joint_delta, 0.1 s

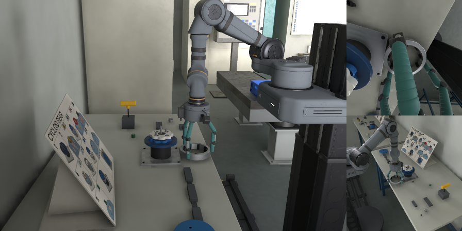R joints 73 -88 54 126 26 0 19, 383 -76 14, 0 0 -100, -51 -86 0, 120. Torso joints 824. Base. Camera 559 1097 532, -7 -95 -30, -100 7 2

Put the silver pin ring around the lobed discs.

R460539456544499500501494
